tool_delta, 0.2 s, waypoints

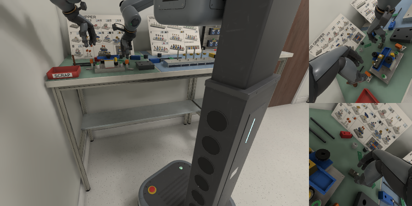R -165 196 941, 0 100 -1, -39 1 92, 31, tips 17 23 123, 26 70 125, 6 70 124, -13 40 66. L -321 114 823, 2 100 2, -18 3 -98, 36, tips 17 -21 124, 26 -73 125, 6 -73 124, -13 -40 66. Base. Camera 1104, 0 48 88, 100 -1 0

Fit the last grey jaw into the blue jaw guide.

R501503505499499506501t500500500i500499500m500500500r500500500 L476506490498499526501t500501500i500500500m500500500r500500500 B500500500
